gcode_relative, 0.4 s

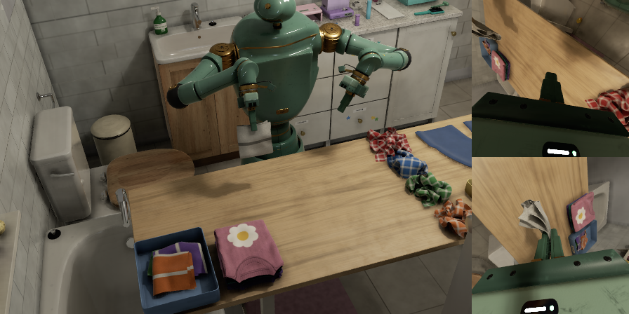R 541 -242 245, 58 -8 -81, 80 -10 59, 4. L 481 129 202, 19 -58 -79, -19 77 -61, 0. Base. Camera 1932 -614 1243, -77 16 -62, 26 96 -7

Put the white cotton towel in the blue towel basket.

T1 G91 G1 X0.0 Y0.0 Z0.0 A0.0 B0.0 C0.0 S4.1
T2 G91 G1 X0.0 Y0.0 Z0.0 A0.0 B0.0 C0.0 S1.8
M100 (base) 39.2 -1.7 0.0
